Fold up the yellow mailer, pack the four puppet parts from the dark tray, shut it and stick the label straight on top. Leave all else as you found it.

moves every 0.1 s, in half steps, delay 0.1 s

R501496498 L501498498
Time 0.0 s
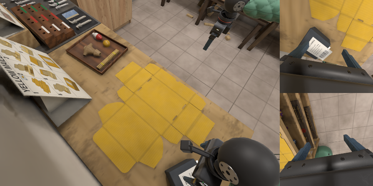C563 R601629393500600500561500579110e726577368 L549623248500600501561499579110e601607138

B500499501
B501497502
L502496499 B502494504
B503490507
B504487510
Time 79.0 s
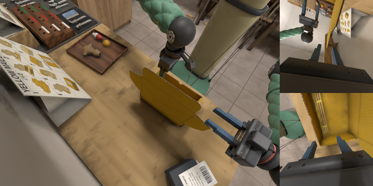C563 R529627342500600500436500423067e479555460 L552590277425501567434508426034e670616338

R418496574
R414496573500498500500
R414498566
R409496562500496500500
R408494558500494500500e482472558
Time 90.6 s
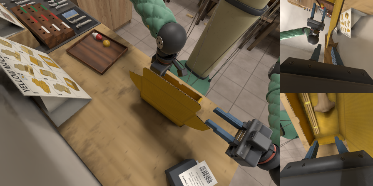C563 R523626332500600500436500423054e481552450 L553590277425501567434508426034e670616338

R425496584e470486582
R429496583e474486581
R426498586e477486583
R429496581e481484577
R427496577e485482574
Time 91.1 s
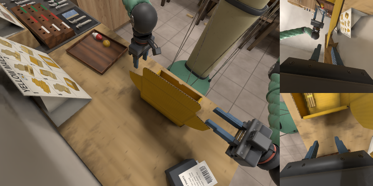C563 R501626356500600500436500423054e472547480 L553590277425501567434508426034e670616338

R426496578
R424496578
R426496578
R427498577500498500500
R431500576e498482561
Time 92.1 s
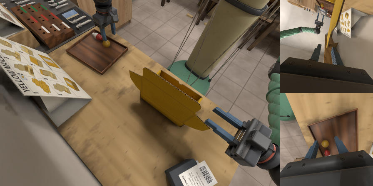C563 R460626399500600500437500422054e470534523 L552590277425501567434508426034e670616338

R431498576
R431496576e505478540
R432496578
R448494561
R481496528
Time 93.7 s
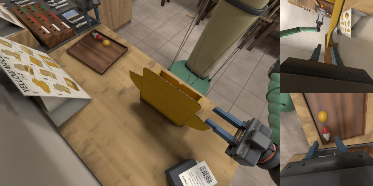C563 R440626422500600500438500422054e473529538 L552590277425501567434508426034e670616338

R495598503500494500500
R495586503501496502500e500538461
R501572502
R502550501
R504526501
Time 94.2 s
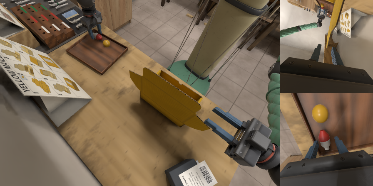C563 R438650422500600501441501419054e473538531 L552590277425501567434508426034e670616338

R504506501
hold
hold
R502496499500500500460
R502496499500500500460
R502496499500500500460
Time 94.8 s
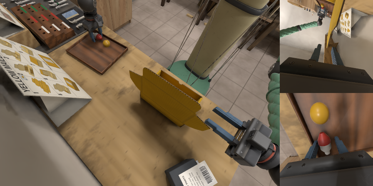C563 R438654422500600500441500419054e474540530 L552590277425501567434508426034e670616338

hold
hold
hold
hold
R502496501500500500466
hold
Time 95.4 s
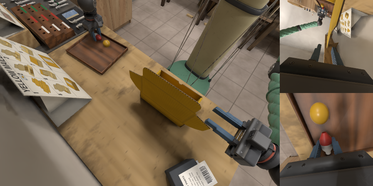C563 R438653422500600500441500419034e474540530 L552590277425501567434508426034e670616338

hold
R504480499
R503454497
R503428497
R506414498
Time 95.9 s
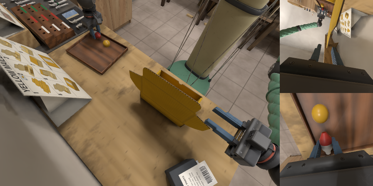C563 R438647422500600500441500419034e474538532 L552590277425501567434508426034e670616338

R504428501
R504464501
R504492499
hold
hold
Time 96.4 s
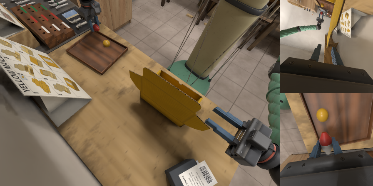C563 R439636422500600500441500419034e473533535 L552590277425501567434508426034e670616338

hold
R514462490501508502500e493488488
R527434476501516502500
R543448460500524500500
R554484446499532498500
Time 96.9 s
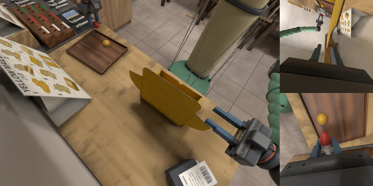C563 R444627417500600500432500426034e472530534 L552590278425501567434508426034e670616338

R558496437500538500500
R558494437500538500500
R561492440500536500500
R565494439500536500500e494524438
R565494439500536500500e495526435
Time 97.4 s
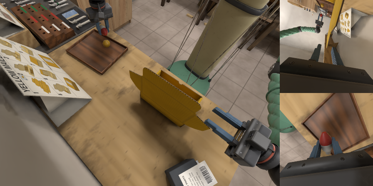C563 R459627400500600500411500454034e470537522 L552590277425501567434508426034e670616338

R564494437500538500500e496528433
R562496438500538500500e498530432
R558494439500536500500e501530434
R562494438500536500500e504532431
R565494435500536500500e507534424
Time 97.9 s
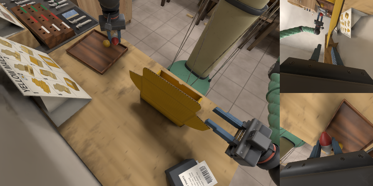C563 R476626383500600501401500488034e470544507 L552590277425501567434508426034e670616338

R570498430498538501500e509536419
R572500427498536501500e513536416
R574500422500534500500e516538407
R570500421500530500500e520536406
R571502417500528500500e525536400
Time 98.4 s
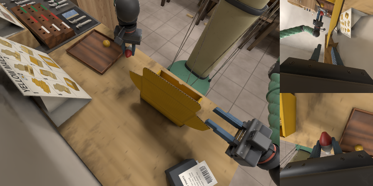C563 R495627362500600500402500521034e474553485 L552590277425501567434508426034e670616338

R567500418500526500500e528532402
R565500418498526501500e530530403
R566498414498526501500
R567496418498524501500
R568498422498524501500
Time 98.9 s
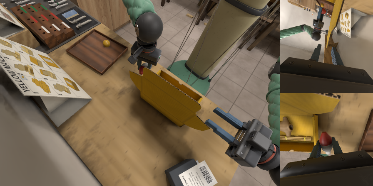C563 R513627339500600500411500545034e482560461 L553590277425501567434508426034e670616338

R568498422500524500500e547520405
R564502423500524500500e549516406
R558516429498522501500e552522416
R548536446498518501500e551528435
R529556469498510501500e542530458
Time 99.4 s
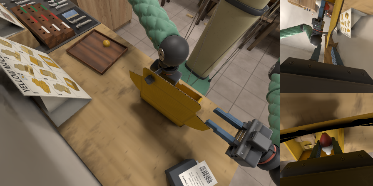C563 R529632318500600501422500563034e494566439 L553590277425501567434508426034e670616338

R510572491e534532481
R499576504e528532490
R497570505e527528491
R501556502e524522487
R502538501
